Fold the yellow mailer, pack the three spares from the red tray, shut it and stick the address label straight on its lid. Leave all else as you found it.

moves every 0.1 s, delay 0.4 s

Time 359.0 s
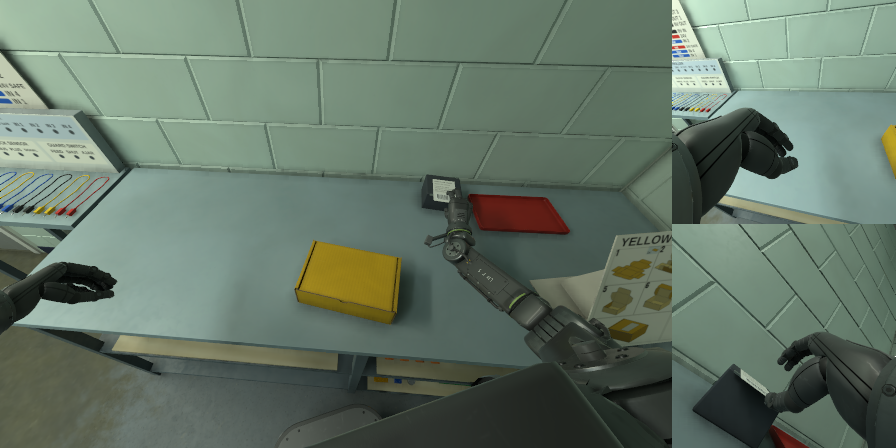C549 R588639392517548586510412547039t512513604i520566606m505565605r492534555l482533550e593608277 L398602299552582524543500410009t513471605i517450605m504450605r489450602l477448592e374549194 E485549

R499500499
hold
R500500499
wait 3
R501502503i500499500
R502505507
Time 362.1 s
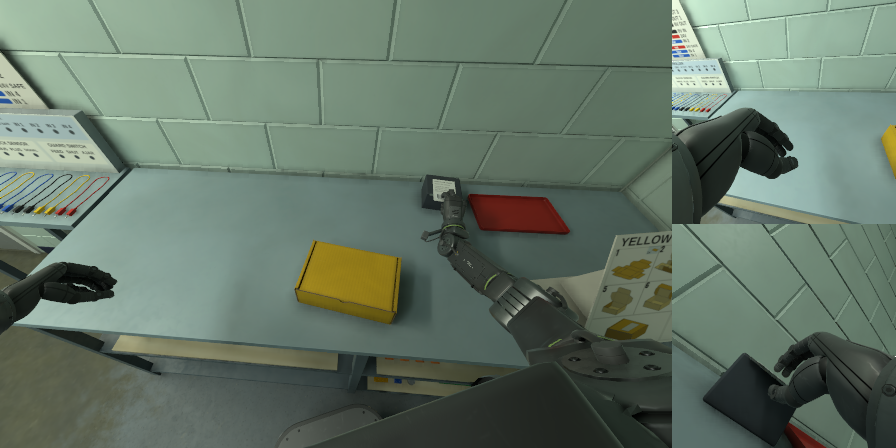C549 R590646402518550585510413549014t513524604i520550606m505552605r492534555l482533550e582607290 L398602299552582524543500410009t513471605i517450605m504450605r489450602l477448592e374549194 E485549

Rt500505500i500498499m500495500
Rt500506498i499496498m500498498
Rt500508497i498495498m500497498r500500499l500500499
Rt501509497i498492498m499494497r500500498l500500498
hold
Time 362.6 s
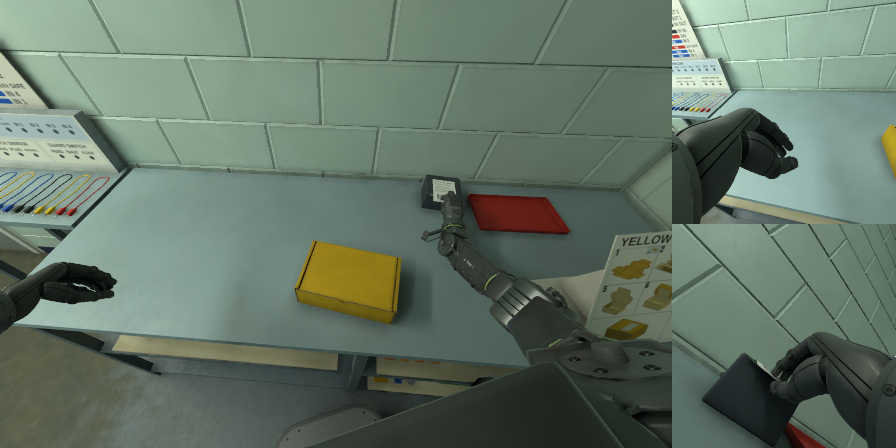C549 R590646402518550585510413549003t513529605i521544606m505545605r492534555l482533550e582607290 L398602299552582524543500410009t513471605i517450605m504450605r489450602l477448592e374549195 E485549

Rt501509497i498491497m499493497r500500498l500500498
Rt501511496
Rt501513496r500501498
Rt501514495i497491496m500493496
Rt501515494l500500499
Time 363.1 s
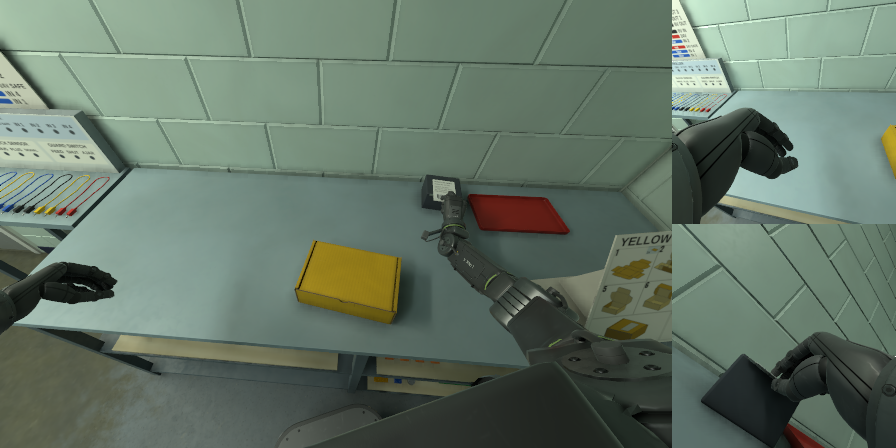C549 R590646402518549585510413548000t513532604i521542606m505544605r492534553l482533548e582607290 L398602299552582524543500410009t513471605i517450605m504450605r489450602l477448592e374549195 E485549

Rt501516494i496490496m499492496r500500499
hold
R500500499t502518492i496489495m499491495r500500499l501501499
R500498497i496488495m500490495
R499496493t503520491i496487494
R498494486
R496491478t503520490i499485493m499489493r500501499
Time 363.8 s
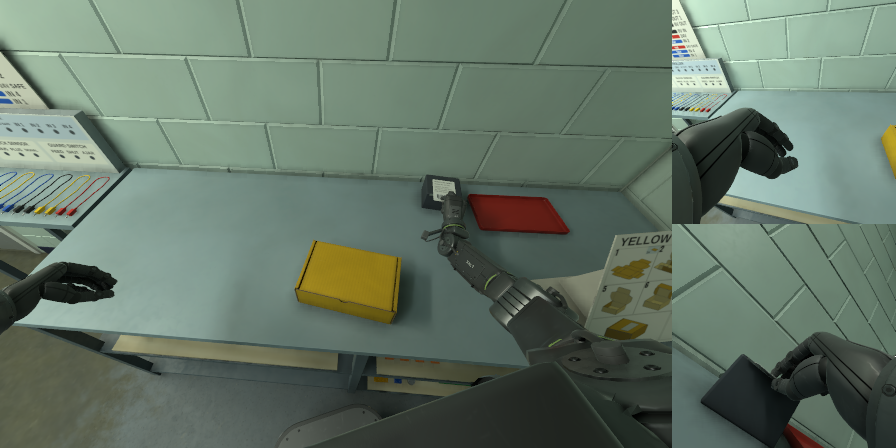C549 R590646402518549585510413548000t512532604i520542606m504544605r492534551l482533546e582607290 L398602299552582524543500410009t513471605i517450605m504450605r489450602l477448592e374549195 E485549

R494488471t503520490m498488492l500500499
R493481467t503524488m500487493
R495474470
R496467477t503526487i495486493r500500499
R497460483t503527486i495485493
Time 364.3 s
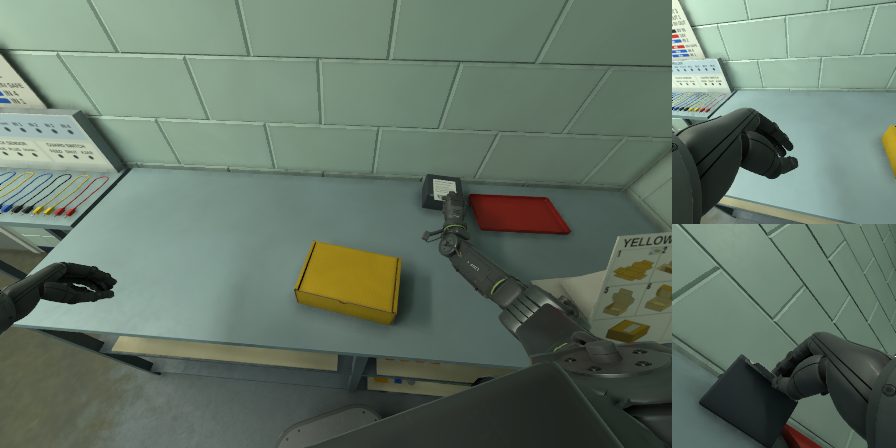C549 R589644396518550585510413549000t513534603i520542605m503542604r492535550l482534545e588608281 L398602298552582524543500410009t513471605i517450605m504450605r489450602l477448592e374548193 E485549

R497456486t504528485m500488493
R498459488t504528484i494484492r500500499l500501499
R498470490t504529483i495483491m500487492
R499483495t504530482
Rt504531481i494483491m499486491r500501499
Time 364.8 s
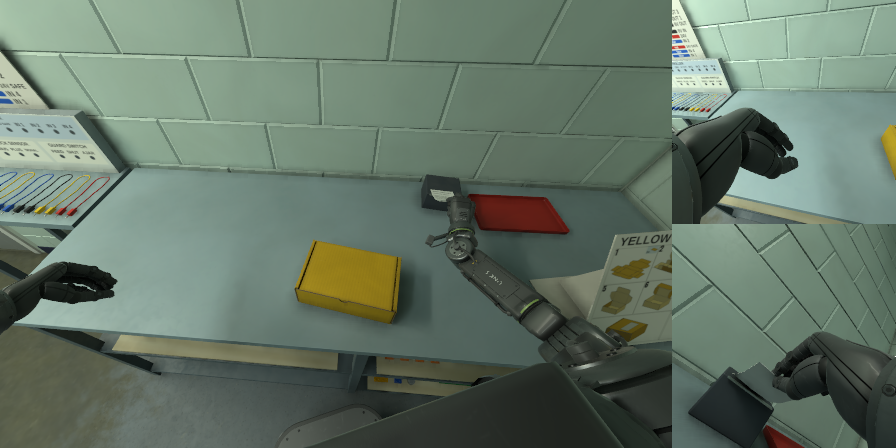C549 R587629387518550584510414549000t513534604i520541605m504542604r492535549l482534545e599606270 L398602299552582524543500410009t513471605i517450605m504450605r489450602l477448592e374549194 E485549

hold
Rt505532480i494481490m499485490l500500499
hold
hold
R501499498
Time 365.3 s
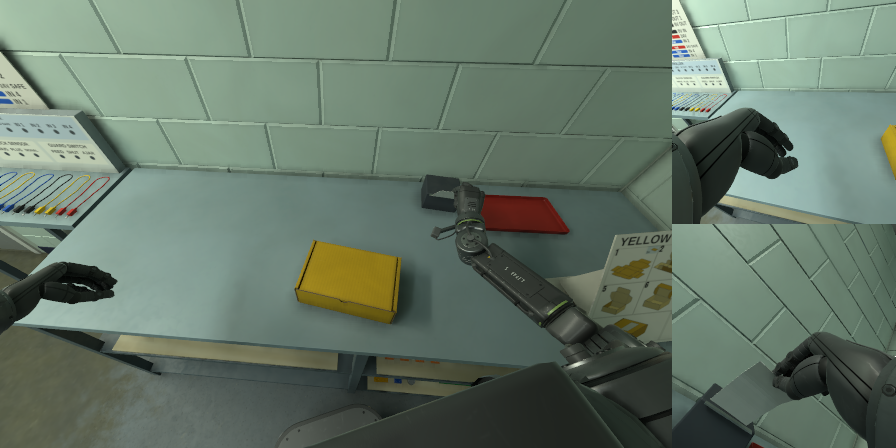C549 R586622385518550585510413549000t513535603i520541605m505542605r492536548l482535544e602603268 L398602299552582524543500410009t513471605i517450605m504450605r489450602l477448592e374549195 E485549

R501499498
hold
hold
R489497494500498500500
R475494487500496500500
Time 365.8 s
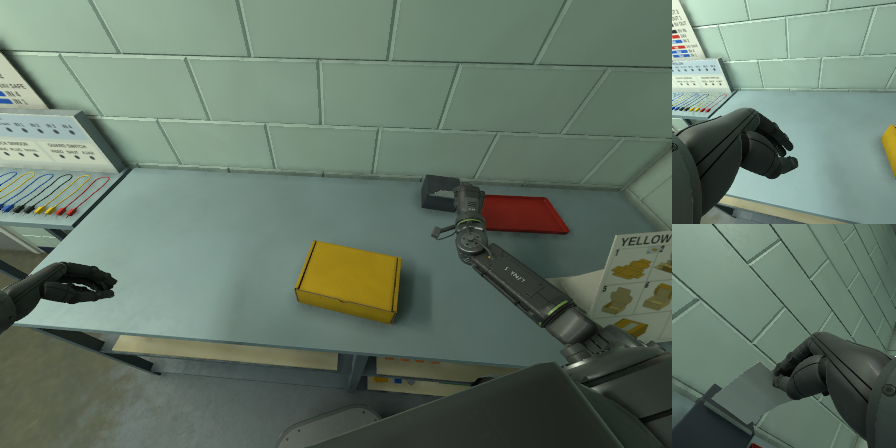C549 R586622385518550585510413549000t513535603i520541605m505542604r492536548l482535543e603603268 L398602299552582524543500410009t513471605i517450605m504450605r489450602l477448592e374549195 E485549

R460492480500494500500e502501493
R450490475500493500500e500502493
R444490473500493500500e498504494
R441490472500492500500
R440492472500492500500
R440493472500491500500
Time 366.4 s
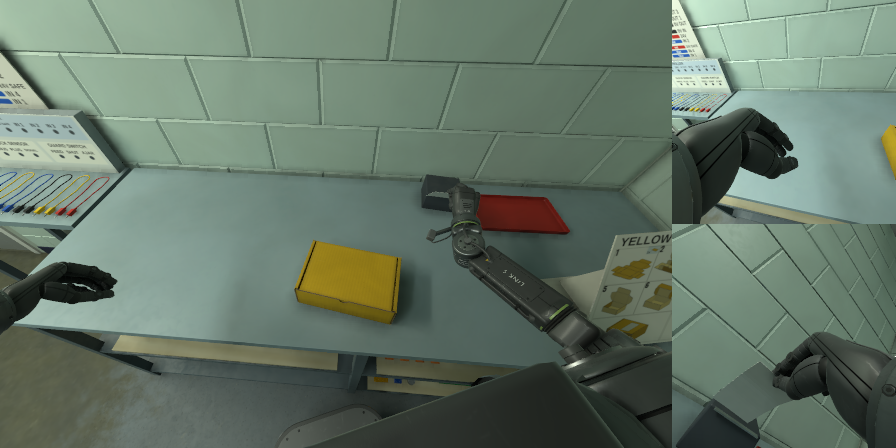C549 R577620380514550585508413550000t513535603i520541605m505542604r492536548l482535543e603603265 L398602299552582524543500410009t513471605i517450605m504450605r489450602l477448592e374549195 E485549

R440495472499491501500e486514498
R441496472499491501500e484515499
R441497472500491500500e481516500
R440499472500491500500e477518499
R440499472500491500500e474519499
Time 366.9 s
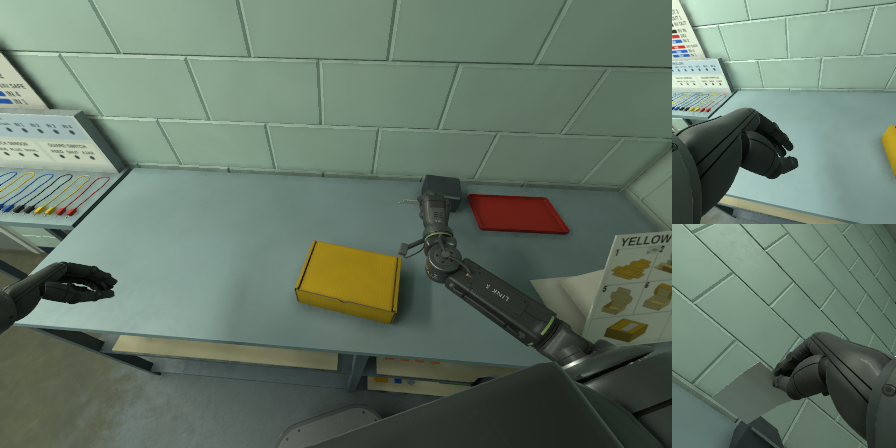C549 R551617368505551586502414551000t513535603i520541605m505542604r492536548l482535543e599608263 L398602299552582524543500410009t513471605i517450605m504450605r489450602l477448592e374549195 E485549

R440500472500491500500e472519499
R440500471500492500500e470519499
R440500472500492500500e468518500
R440501471499491501500
R440500472499491501500
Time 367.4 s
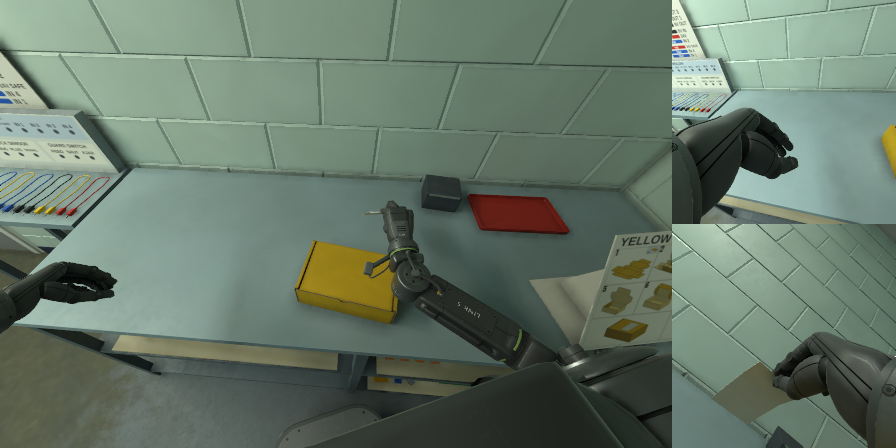C549 R525616357494552585496414551000t513535603i520541605m505542604r492536548l482535543e589616262 L398602299552582524543500410009t513471605i517450605m504450605r489450602l477448592e374549195 E485549

R441500472499491500500
R441500472500491500500e463513499
R441500472500491500500e463511500
R442501472500491501500e463509500
R449500476499492500500
